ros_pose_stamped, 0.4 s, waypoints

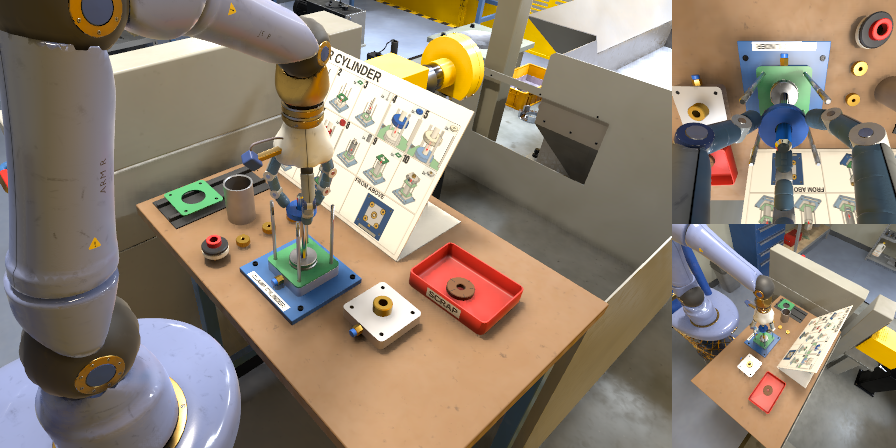R 436 60 164, 0 1 -100, 59 81 0, 44, tips 0 -33 147, 29 15 148, -21 12 147. Base. Camera 1 -407 646, 57 52 -64, 69 -72 3
pose: {position: {x: 0.4362, y: 0.0597, z: 0.1639}, orientation: {x: -0.310, y: -0.951, z: -0.003, w: 0.000}}
gripper: {position: 0.0439}
thumb: {thumb_x: 0.0000, thumb_y: -0.0332, thumb_z: 0.1472}
index: {index_x: 0.0292, index_y: 0.0151, index_z: 0.1476}
middle: {middle_x: -0.0207, middle_y: 0.0119, middle_z: 0.1469}
base: {forward: 0.0000, left: 0.0000, turn_left: 0.000}

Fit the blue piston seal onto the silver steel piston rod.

pose: {position: {x: 0.4359, y: 0.0597, z: 0.1541}, orientation: {x: -0.308, y: -0.951, z: -0.002, w: 0.000}}
gripper: {position: 0.0296}
thumb: {thumb_x: 0.0000, thumb_y: -0.0298, thumb_z: 0.1465}
index: {index_x: 0.0265, index_y: 0.0133, index_z: 0.1471}
middle: {middle_x: -0.0175, middle_y: 0.0095, middle_z: 0.1457}
base: {forward: 0.0004, left: 0.0004, turn_left: 0.000}
